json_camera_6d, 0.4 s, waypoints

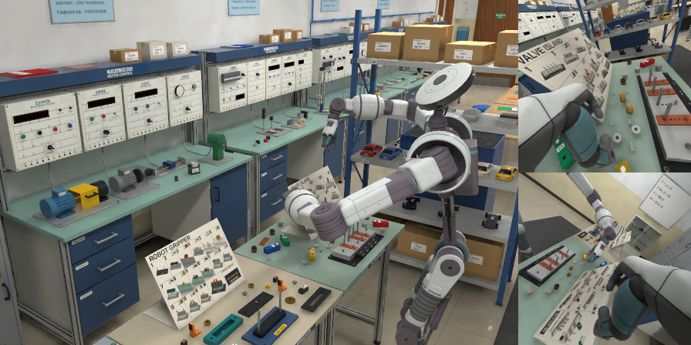R 389 -124 2671, 0 94 33, -55 28 -79, 22, tips 24 29 133, 25 88 135, 9 54 92. L 261 283 2385, 27 93 24, -19 30 -93, 23, tips 24 -28 133, 25 -89 135, 9 -54 93. Base. Camera 1169, 0 -94 -34
{"right": {"position": [0.389, -0.124, 2.671], "rotation": [0.838, 0.182, -0.514, -0.545, 0.281, -0.790], "gripper": 0.022, "thumb": [0.024, 0.029, 0.133], "index": [0.025, 0.088, 0.135], "middle": [0.009, 0.054, 0.092]}, "left": {"position": [0.261, 0.283, 2.385], "rotation": [0.943, -0.208, -0.261, -0.193, 0.298, -0.935], "gripper": 0.023, "thumb": [0.024, -0.028, 0.133], "index": [0.025, -0.089, 0.135], "middle": [0.009, -0.054, 0.093]}, "base": [0.000, 0.000, 0.000]}

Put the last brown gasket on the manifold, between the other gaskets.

{"right": {"position": [0.389, -0.124, 2.671], "rotation": [0.838, 0.182, -0.514, -0.545, 0.281, -0.790], "gripper": 0.022, "thumb": [0.025, 0.029, 0.133], "index": [0.025, 0.088, 0.135], "middle": [0.009, 0.054, 0.092]}, "left": {"position": [0.101, 0.298, 2.356], "rotation": [0.928, -0.327, 0.181, 0.282, 0.294, -0.913], "gripper": 0.023, "thumb": [0.024, -0.028, 0.133], "index": [0.025, -0.089, 0.135], "middle": [0.009, -0.054, 0.092]}, "base": [0.000, 0.000, 0.000]}
